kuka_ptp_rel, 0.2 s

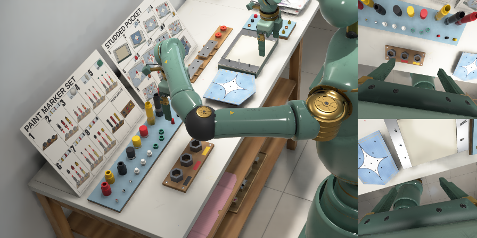R joints 102 54 -90 115 126 -110 96, 465 -242 144, 0 0 -100, 0 -100 0, 110. L joints 111 42 -91 88 136 -117 88, 559 238 209, 0 0 -100, 3 -100 0, 110. Torso joints 251. Base. Camera -223 1254 1379, 44 -57 -69, -85 -52 -11

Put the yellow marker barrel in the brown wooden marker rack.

R: PTP_REL {A1 0.05, A2 -0.04, A3 -0.02, A4 0.06, A5 0.03, A6 -0.03, A7 0.12}
L: PTP_REL {A1 0.00, A2 0.10, A3 0.02, A4 0.08, A5 -0.01, A6 0.02, A7 -0.02}
SET_base({forward 19.4, left 2.6, turn_left -0.62})
